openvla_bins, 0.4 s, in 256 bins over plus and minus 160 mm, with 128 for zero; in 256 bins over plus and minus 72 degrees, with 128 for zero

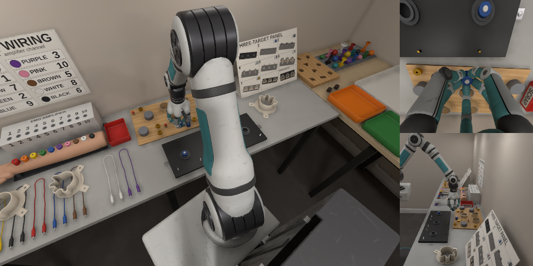R -92 -50 931, -1 59 80, -88 -39 28, 19, tips 0 -16 147, 17 -6 147, 11 15 147, -10 14 147, -16 -5 146. Base. Head -37 54. Camera 816, 0 -59 -81

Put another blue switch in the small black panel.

194 146 115 128 128 128 6 128 128 128 126 129 127 127 126 127 129 127 127 129 129 127 128 128 128 128 128
